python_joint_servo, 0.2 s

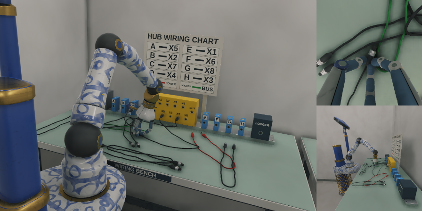R joints -27 33 -26 102 34 57 -11, 504 115 18, -8 24 -97, 99 -9 -10, 7, tips 0 -15 147, 8 8 145, -5 7 142. Torso joints 471. Base. Camera -446 -586 545, 80 51 -31, 55 -83 6
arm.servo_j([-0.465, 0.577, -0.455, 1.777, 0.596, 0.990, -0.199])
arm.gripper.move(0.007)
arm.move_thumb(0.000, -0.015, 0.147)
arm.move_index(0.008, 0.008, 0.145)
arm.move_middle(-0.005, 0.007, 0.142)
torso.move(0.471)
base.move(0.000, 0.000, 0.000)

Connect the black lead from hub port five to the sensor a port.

arm.servo_j([-0.466, 0.555, -0.464, 1.772, 0.579, 1.015, -0.188])
arm.gripper.move(0.000)
arm.move_thumb(0.000, -0.002, 0.141)
arm.move_index(-0.001, -0.001, 0.139)
arm.move_middle(0.000, 0.000, 0.139)
